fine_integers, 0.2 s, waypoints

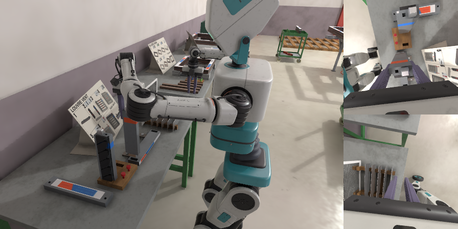R 341 -433 185, 0 0 -100, -100 -1 0, 26. L 490 143 263, 0 0 -100, 100 -1 0, 66. Base. Camera 47 966 772, 26 -84 -47, -95 -30 2
34057,-43315,18467,22352,-22067,15,2577,49022,14314,26266,22287,22139,4,6585,0,0,0

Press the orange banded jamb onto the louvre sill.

34036,-43332,18507,22353,-22069,16,2577,48976,14217,25628,22304,22147,-6,5559,6,3,-2
